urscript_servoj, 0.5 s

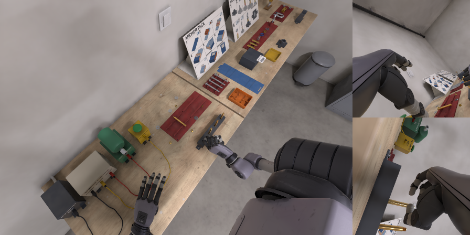R joints -43 25 79 -149 -57 106, 237 -402 882, 72 -69 -10, 69 67 28, 9, tips 15 29 108, 22 63 110, 5 43 74, -11 40 66, -27 38 59. L joints -28 -9 116 94 -75 -95, 275 -42 994, 31 -85 -43, -15 40 -91, 96, tips 15 12 123, 26 -105 124, 5 -106 125, -16 -106 122, -40 -102 103. Torso joints 576. Base. Head -52 63. Camera 199 -50 1669, 28 -36 -89, -78 -62 0
servoj([-0.7443, 0.4301, 1.3794, -2.5923, -0.9992, 1.8467]) # right
rq_move(231) # right
set_thumb([0.015, 0.029, 0.108]) # right
set_index([0.022, 0.063, 0.110]) # right
set_middle([0.005, 0.043, 0.074]) # right
set_ring([-0.011, 0.040, 0.066]) # right
set_little([-0.027, 0.038, 0.059]) # right
servoj([-0.4900, -0.1652, 2.0320, 1.6488, -1.3048, -1.6638]) # left
rq_move(0) # left
set_thumb([0.015, 0.012, 0.123]) # left
set_index([0.026, -0.105, 0.124]) # left
set_middle([0.005, -0.106, 0.125]) # left
set_ring([-0.016, -0.106, 0.122]) # left
set_little([-0.040, -0.102, 0.103]) # left
set_torso([0.576])
set_base([0.000, 0.000, 0.0000])
set_head([-0.9002, 1.0988])

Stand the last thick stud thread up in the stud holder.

servoj([-0.8149, 0.3376, 1.6625, -2.1431, -0.7242, 1.4808]) # right
set_index([0.023, 0.063, 0.109]) # right
set_ring([-0.011, 0.040, 0.065]) # right
servoj([-0.4900, -0.1640, 2.0324, 1.6496, -1.3041, -1.6634]) # left
set_base([0.000, 0.000, -0.0002])
